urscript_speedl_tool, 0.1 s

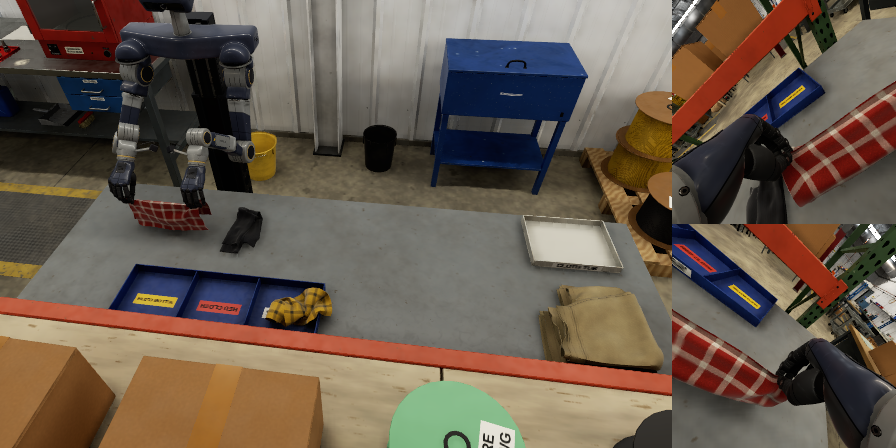R -764 1047 1216, -2 99 -13, -14 -13 -98, 0, tips 15 49 120, 21 59 126, 4 57 124, -12 53 122, -28 55 109. L -530 1048 1183, -1 99 -13, 14 13 98, 0, tips 17 -47 122, 22 -58 126, 4 -53 123, -12 -51 121, -28 -53 110. Base. Camera 1183, -1 70 71, 100 2 0

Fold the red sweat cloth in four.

speedl(in_tool([0.008, 0.104, -0.020, -0.14, 0.09, -0.01]), a=5) # right
rq_move(255) # right
set_thumb([0.000, 0.000, 0.000]) # right
set_index([0.000, 0.000, 0.000]) # right
set_middle([0.000, 0.000, 0.000]) # right
set_ring([0.000, 0.000, 0.000]) # right
set_little([0.000, 0.000, 0.000]) # right
speedl(in_tool([0.007, -0.088, -0.021, 0.19, 0.03, -0.03]), a=5) # left
rq_move(255) # left
set_thumb([0.000, 0.000, 0.000]) # left
set_index([0.000, 0.000, 0.000]) # left
set_middle([0.000, 0.000, 0.000]) # left
set_ring([0.000, 0.000, 0.000]) # left
set_little([0.000, 0.000, 0.000]) # left
set_base([0.000, 0.000, 0.00])
